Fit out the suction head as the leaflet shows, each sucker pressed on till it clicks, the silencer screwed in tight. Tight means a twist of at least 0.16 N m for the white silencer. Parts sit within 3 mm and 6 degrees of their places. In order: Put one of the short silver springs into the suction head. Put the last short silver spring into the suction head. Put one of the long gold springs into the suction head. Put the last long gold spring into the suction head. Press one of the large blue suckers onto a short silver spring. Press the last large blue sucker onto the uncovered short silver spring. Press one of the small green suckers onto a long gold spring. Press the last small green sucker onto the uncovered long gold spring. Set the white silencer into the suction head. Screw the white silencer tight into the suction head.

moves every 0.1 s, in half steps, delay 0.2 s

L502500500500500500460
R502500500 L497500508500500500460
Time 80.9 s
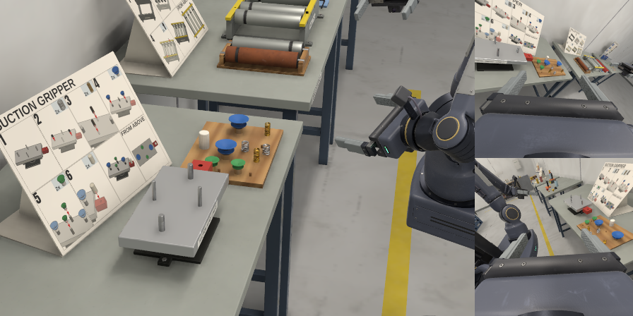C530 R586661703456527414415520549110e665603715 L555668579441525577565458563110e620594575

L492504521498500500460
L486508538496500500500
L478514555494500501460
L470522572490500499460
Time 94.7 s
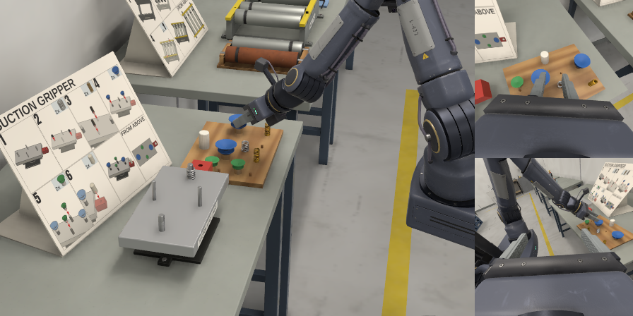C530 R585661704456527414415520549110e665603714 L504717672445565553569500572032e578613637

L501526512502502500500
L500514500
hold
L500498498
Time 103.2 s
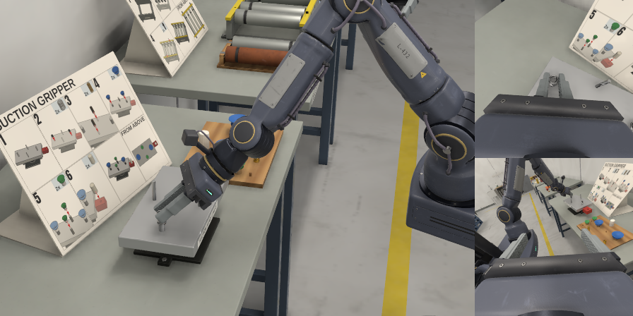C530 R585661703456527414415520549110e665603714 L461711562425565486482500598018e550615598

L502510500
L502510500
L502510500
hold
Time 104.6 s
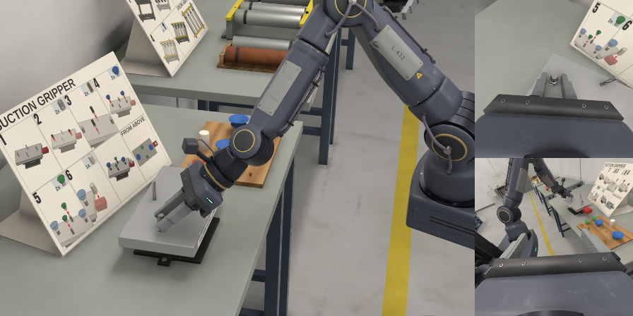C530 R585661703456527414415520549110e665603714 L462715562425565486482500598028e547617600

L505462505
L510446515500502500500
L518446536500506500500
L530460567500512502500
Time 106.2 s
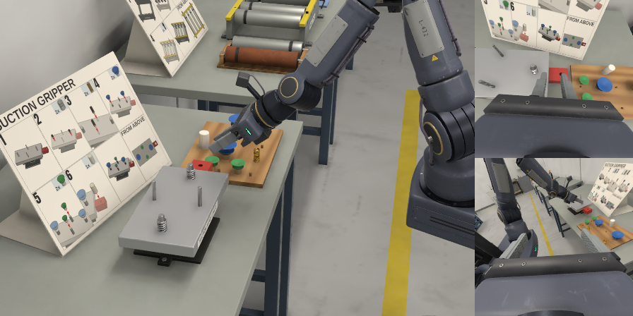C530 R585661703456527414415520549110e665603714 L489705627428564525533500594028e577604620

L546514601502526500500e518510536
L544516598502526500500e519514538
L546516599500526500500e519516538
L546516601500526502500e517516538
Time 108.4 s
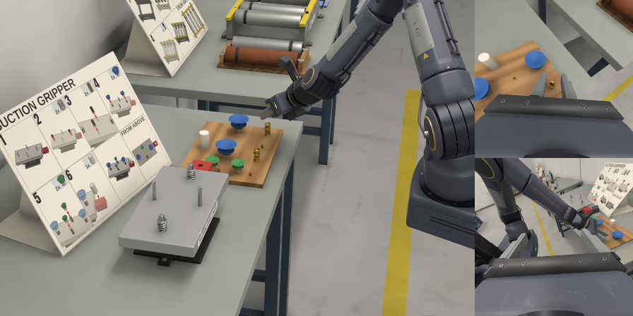C530 R586661704456527414415520549110e665603714 L519723697451564560577500564028e589620650

hold
hold
L500508498
L498520498500502500500
L498528498
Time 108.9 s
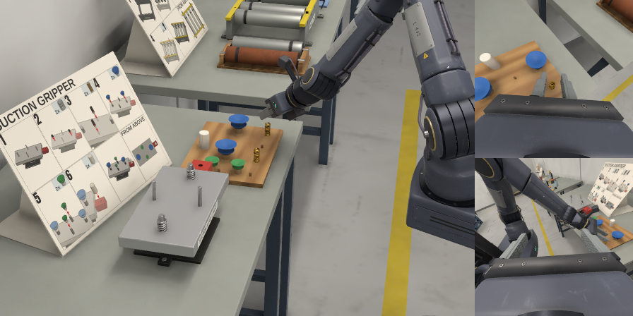C530 R586661704456527414415520549110e665603714 L519723697451564560577500564028e589621651

L500530498
L502526498
L500520496
hold
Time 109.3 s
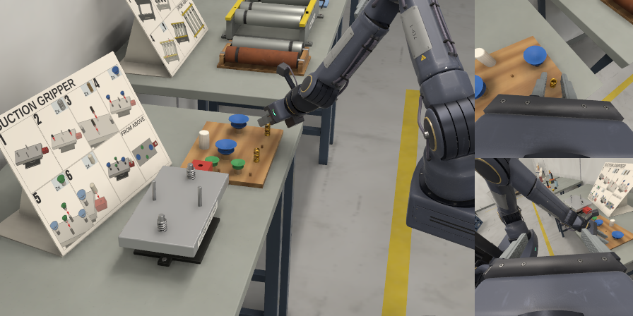C530 R585661704456527414415520549110e665603714 L518729697452564560578500563028e588626655

hold
L502498498
L502498498500500500481
hold
hold
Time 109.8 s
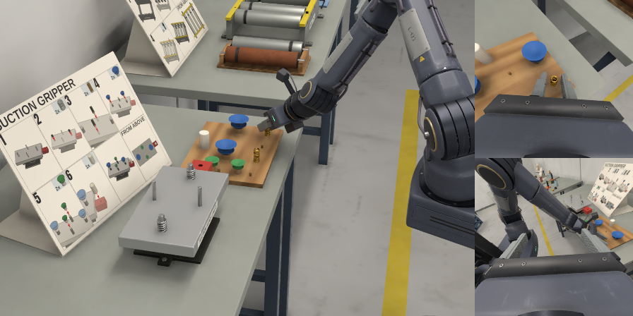C530 R586661704456527414415520549110e665603714 L518731697452564560578500563028e588627655

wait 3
L500500498500500500494
hold
hold
L502484496
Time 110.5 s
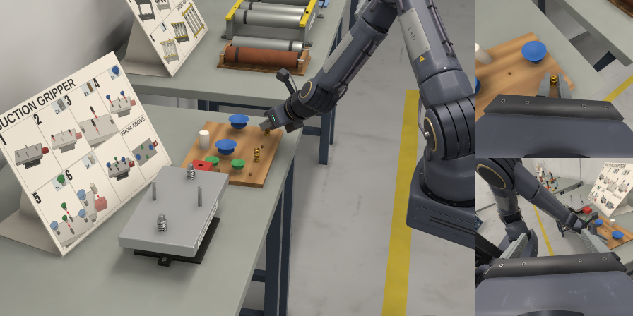C530 R586661704456527414415520549110e665603714 L518731697452564560578500563014e587627655

L499468492
L485458474500496500500
L470456449500490500500
L457458429500484500500
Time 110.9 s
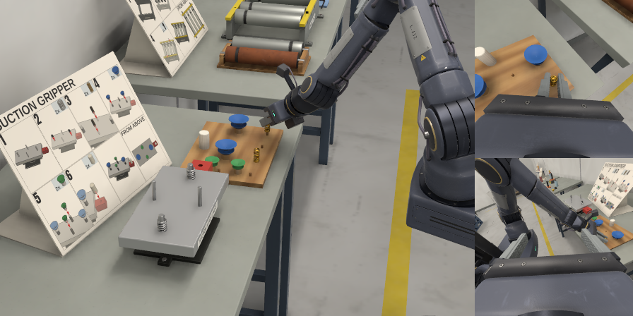C530 R586661704456527414415520549110e665603714 L517726695451564559577500564014e587622651

L447458414500478500500
L445460406500474500500
L445464406500472500500
L444466404500472500500e491482473
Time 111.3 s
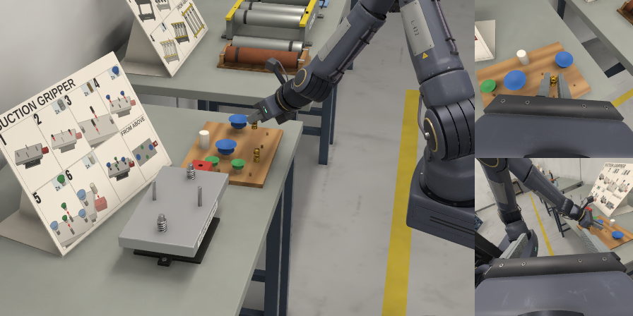C530 R585661704456527414415520549110e665603714 L506717677443564551566500575014e583614641

L445468406500474500500e494488481
L444468404500472502500e487486473
L442470402500470502500e480484464
L444470402500472500500e475484461
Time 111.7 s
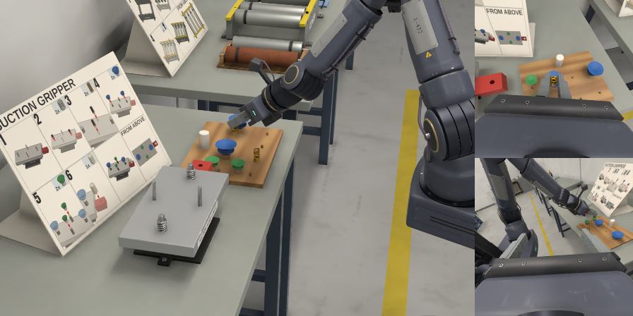C530 R585661704456527414415520549110e665603714 L494710657433564538550500587014e581610635

L444472402500472500500e475486461
L444472402500472500500e475490461
L444474402500472500500e475492461
L446474402498472500500e473494459
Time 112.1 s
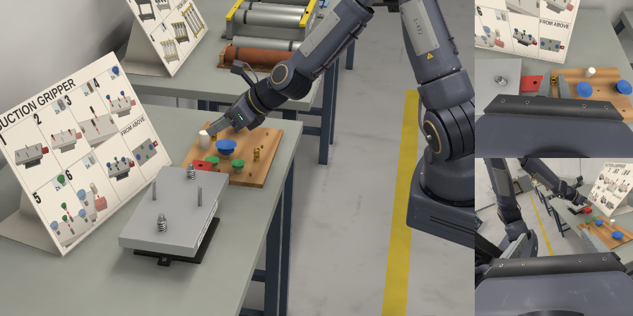C530 R585661704456527414415520549110e665603714 L482704636427564523530500595014e575607626

L449476405498474500500
L446478404500474500500
L446478404500472502500
L446480402500474502500
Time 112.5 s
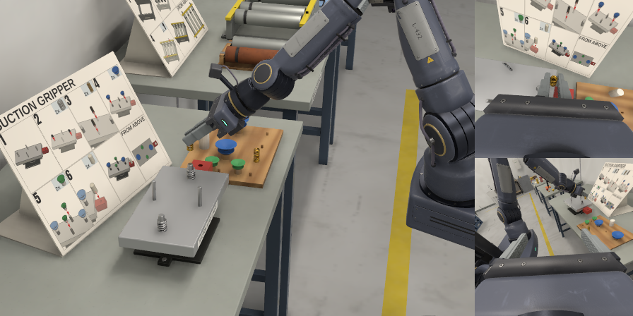C530 R585661703456527414415520549110e665603714 L469699615424564508510500599014e569606615

L449486405500478500500
L454494415500484500500
L464502432500490500500
L479512460
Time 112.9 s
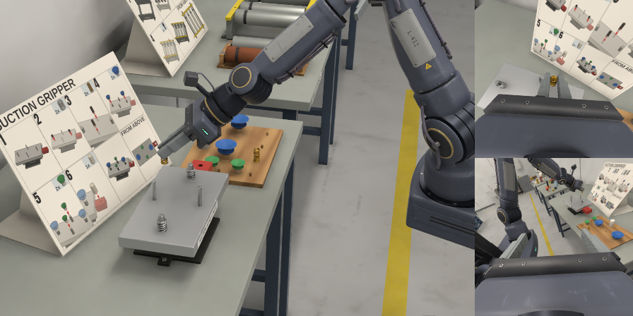C530 R585661703456527414415520549110e665603714 L458697595423564495494500600014e561607605

L494520485
L502514498
L502504500
hold
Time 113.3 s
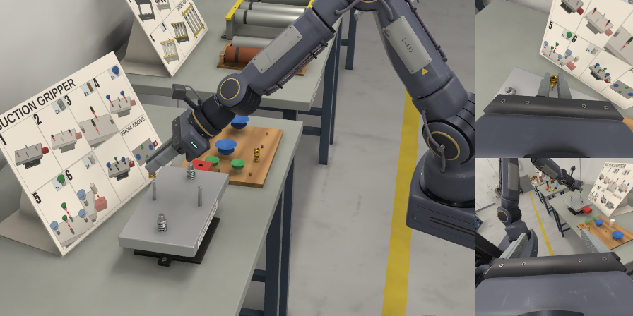C530 R585661703456527414415520549110e665603714 L455700590424564494492500600014e557610603

hold
hold
hold
L504498502
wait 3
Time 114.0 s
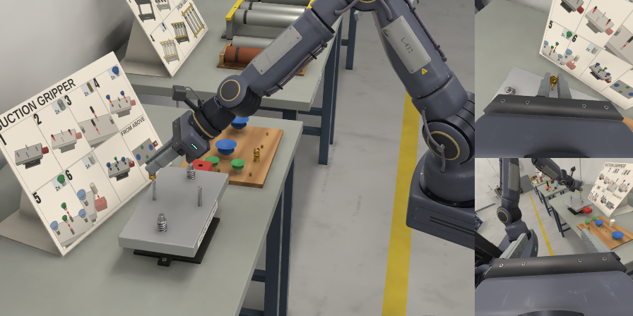C530 R585661703456527414415520549110e665603714 L455700590424564494492500600014e557610603

L502500500
L504502500
L504504500
L502506500
L502508500
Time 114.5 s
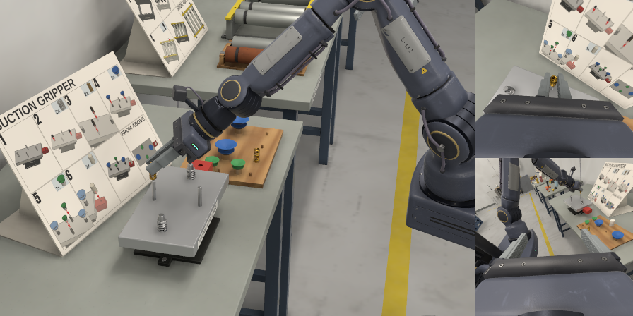C530 R585661703456527414415520549110e665603714 L455701590424564493492500600014e557610604

L502510498
L502510498
L502510498
L502510500
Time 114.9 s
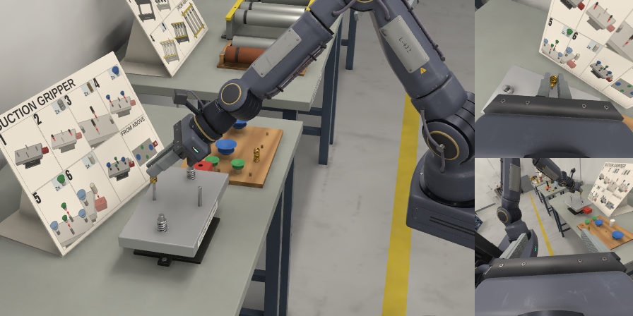C530 R585661703456527414415520549110e665603714 L455703590424564494492500600014e556611606

L502510500
L502510500
L502510500
L502510500
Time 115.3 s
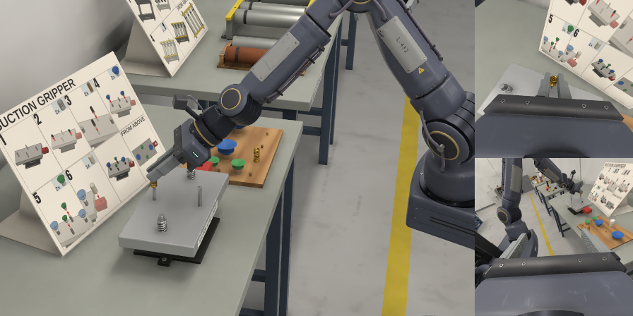C530 R585661703456527414415520549110e665603714 L455705590424564493492500600014e554613608

L502510500
L502510500
L502510500
L502510500
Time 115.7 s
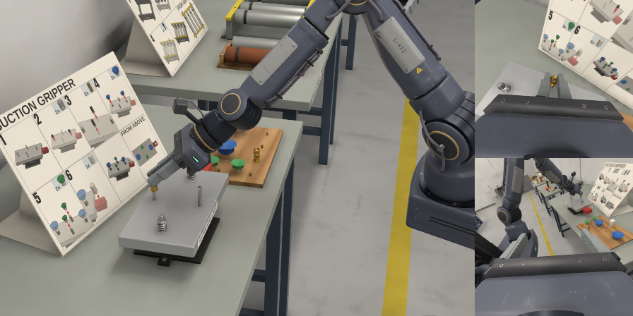C530 R585661703456527414415520549110e665603714 L455708590424564493492500600014e553615610

L502510500
L502510500
L502508500
L502510500
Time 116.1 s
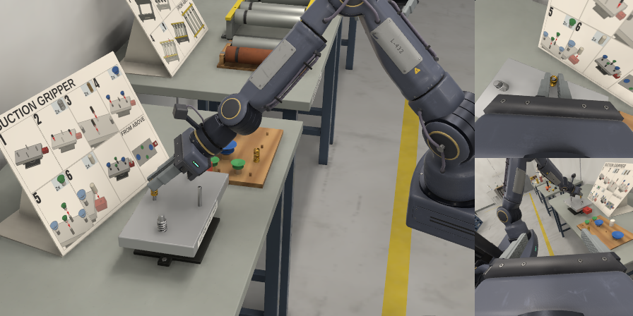C530 R585661703456527414415520549110e665603714 L455711590424564493492500600014e552617612

L502510500
L502508500
hold
hold
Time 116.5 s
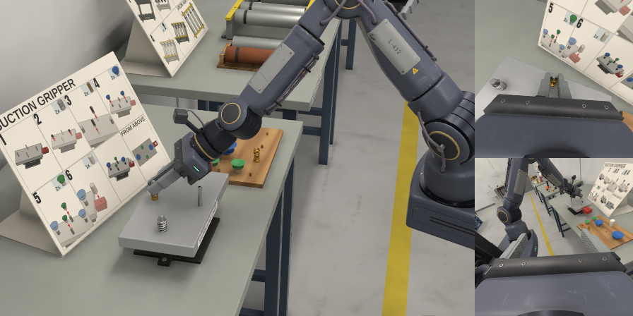C530 R585661703456527414415520549110e665603714 L455713590424564494492500600014e550618614

L502502500500500500510
hold
hold
hold
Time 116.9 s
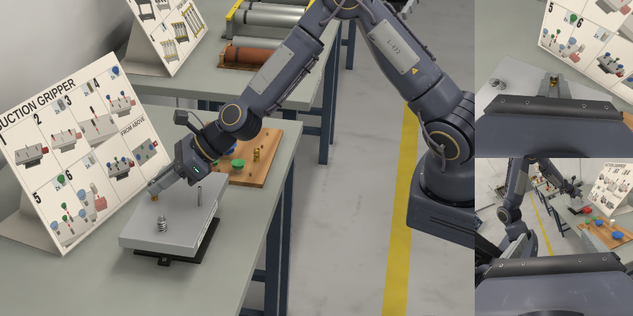C530 R585661703456527414415520549110e665603714 L455713590423564494492500600014e550619614

hold
hold
hold
hold
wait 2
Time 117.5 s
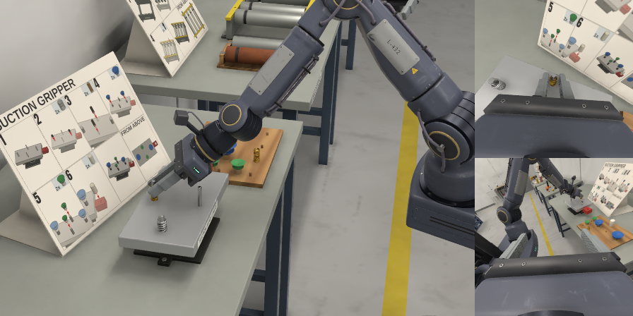C530 R585661703456527414415520549110e665603714 L455714590423564494492500600024e550619614

L502492498
L502480498
L502464500
L502442500
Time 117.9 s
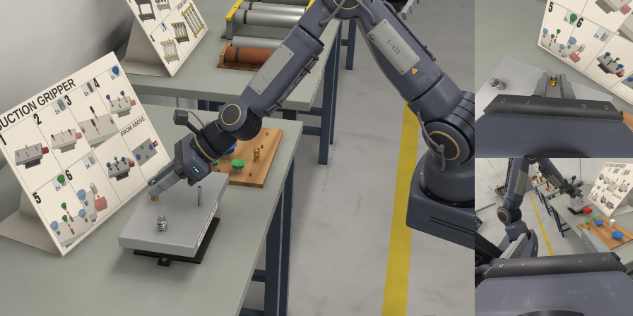C530 R585661703456527414415520549110e665603714 L455712590423564493492500600024e551618613

L512434513500502500500
L537456544500510500500
L559484572500518500504
L566500585500522498500
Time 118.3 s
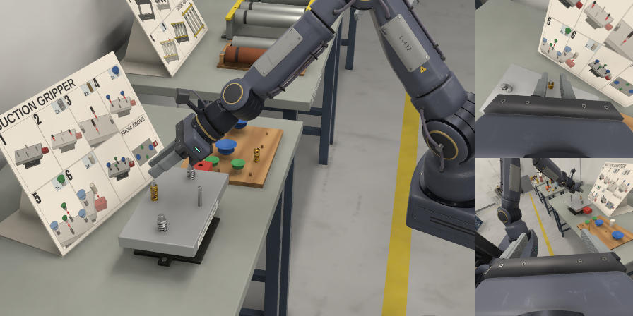C530 R585661703456527414415520549110e665603714 L459701594423564496495500600024e560609608

L568510585500526498500
L568516585500528500500e534490532
L568518585500528500500e532494532
L569520587500528498500
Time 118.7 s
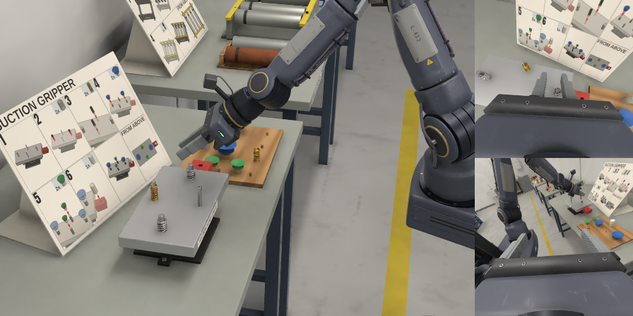C530 R585661703456527414415520549110e665603714 L473702613424564510514501599028e569606616

L568524583500528498500
L568526585500528498500
L568526585500528498500
L566526583500528498500
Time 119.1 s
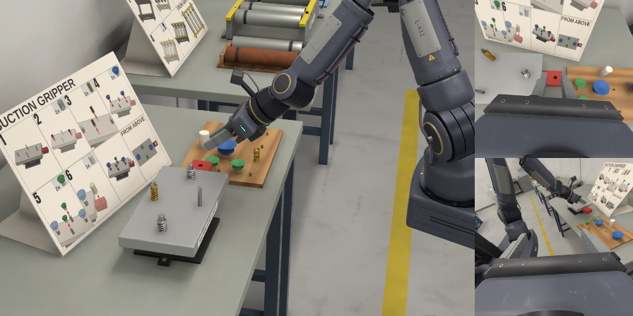C530 R585661703456527414415520549110e665603714 L488708632429565525534501594028e576606624

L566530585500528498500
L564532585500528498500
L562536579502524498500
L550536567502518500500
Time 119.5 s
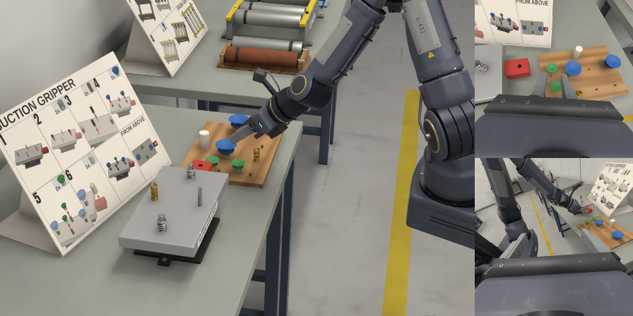C530 R585661704456527414415520549110e665603714 L502714650436566539553501585028e581609633

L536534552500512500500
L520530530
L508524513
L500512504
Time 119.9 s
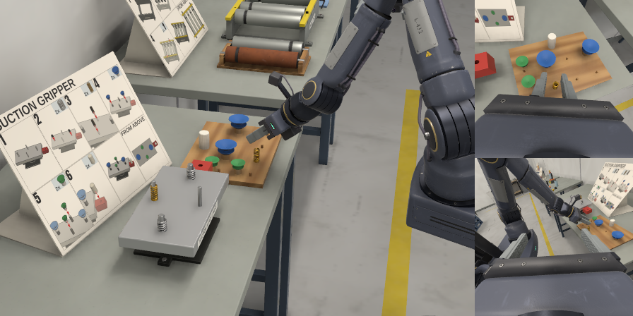C530 R586661704456527414415520549110e665603714 L510722662440567545560501580028e584615643

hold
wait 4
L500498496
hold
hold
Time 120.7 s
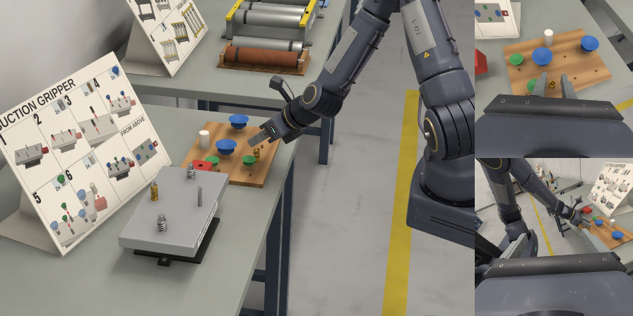C530 R585661704456527414415520549110e665603714 L510723663440566545560500580028e584617645

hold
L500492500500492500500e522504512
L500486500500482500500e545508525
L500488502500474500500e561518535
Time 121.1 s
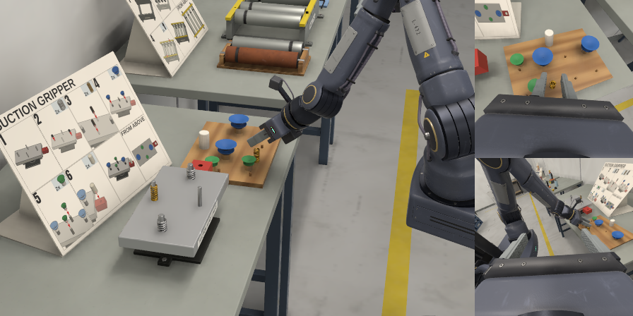C530 R585661703456527414415520549110e665603714 L510723663439567544559500581028e586617645

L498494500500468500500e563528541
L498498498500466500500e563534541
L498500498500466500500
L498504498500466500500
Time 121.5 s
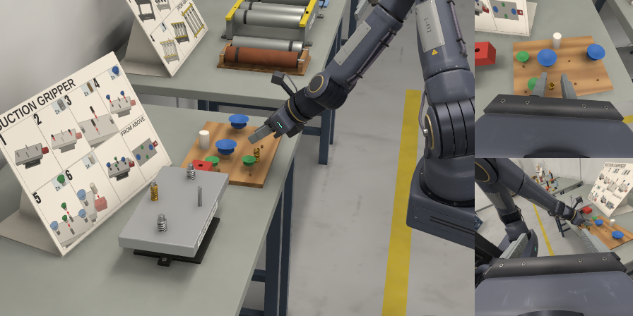C530 R586661704456527414415520549110e665603714 L510721663431567529539500592028e599622653

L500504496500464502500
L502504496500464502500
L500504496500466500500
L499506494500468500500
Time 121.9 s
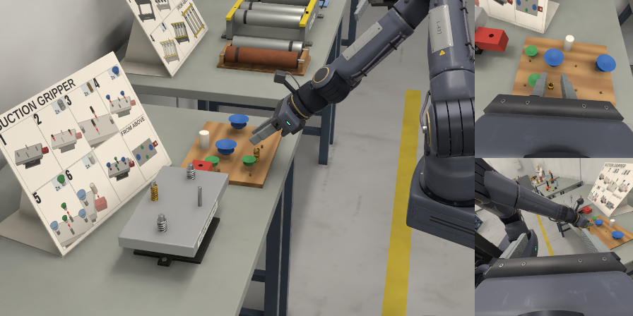C530 R586661704456527414415520549110e665603714 L510722663426566510513500599028e610630660

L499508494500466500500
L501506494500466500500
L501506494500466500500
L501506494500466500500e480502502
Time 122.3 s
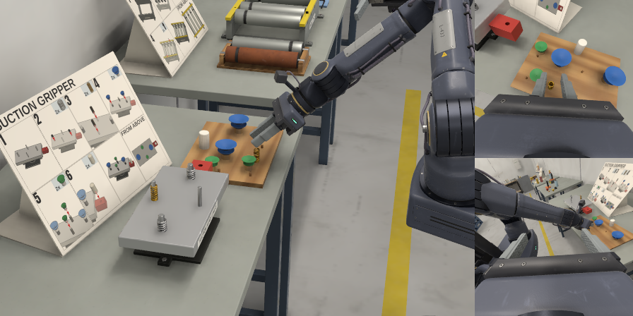C530 R586661704456527414415520549110e665603714 L509724662426566491488500599028e612634662

L501506494500466500500
L503506492500466500500e470502502
L505510491500466500500e464500500
L503512494500470500500e460504501
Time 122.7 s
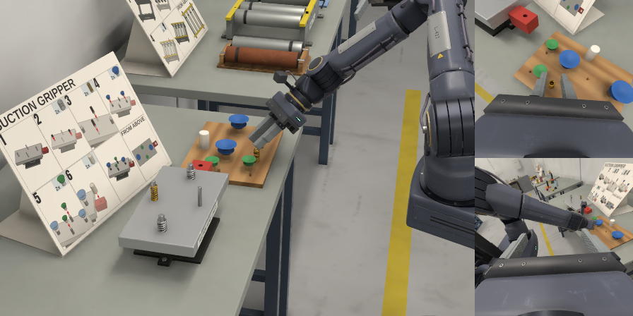C530 R586661704456527414415520549110e665603714 L510726661431566472462500593028e607635663

L503516494500472500500e462510502
L502522496502484500500e472512505
L500524496e483512506
L500516496500500500500e490508503
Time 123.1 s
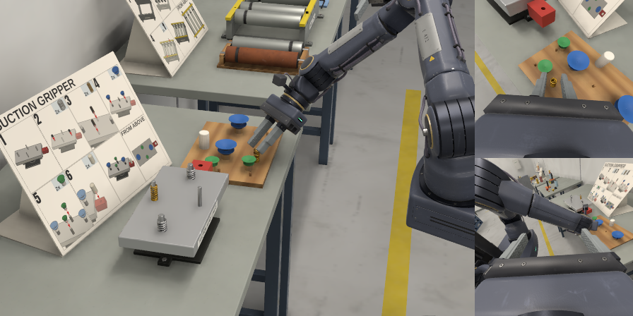C530 R585661704456527414415520549110e665603714 L510729660437566459446500584028e600636663

Le496504500
hold
L502498498500500500481
hold
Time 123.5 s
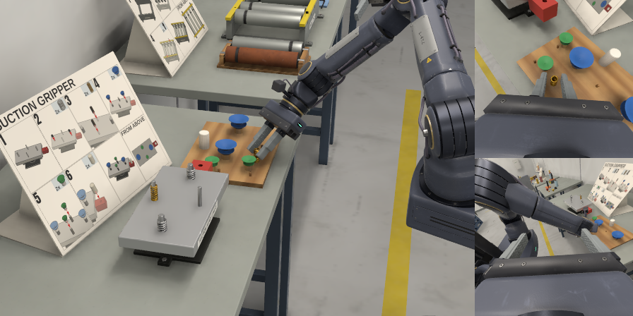C530 R586661704456527414415520549110e665603714 L510731660437566459445500584028e599637664

hold
L500498498
hold
hold
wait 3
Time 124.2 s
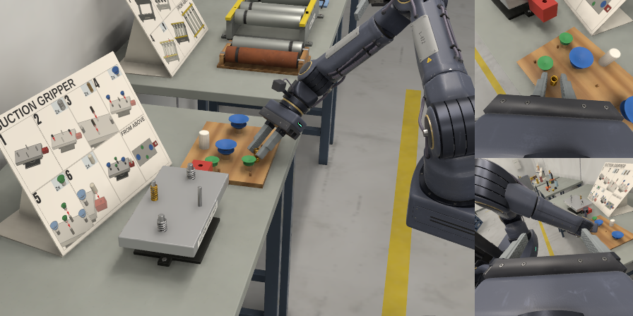C530 R586661704456527414415520549110e665603714 L510731660437566459446500584014e599637664

hold
L502498498500500500494
hold
L500500498
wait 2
L500484498e493484491
L500468496e485464480
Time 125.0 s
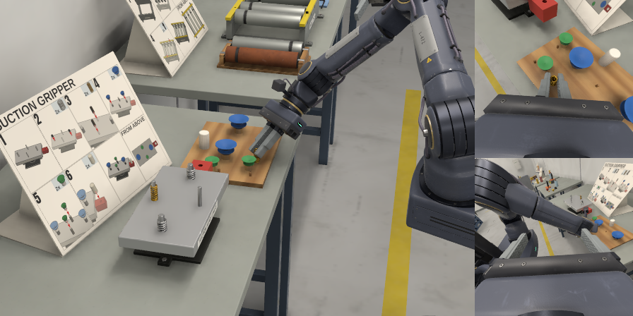C530 R586661704456527414415520549110e665603714 L510731660437566459445500584014e599637664

L497452488e480446466
L493442475500502500500e474436453
L480442450500508500500e478434446
L469446427500514500500
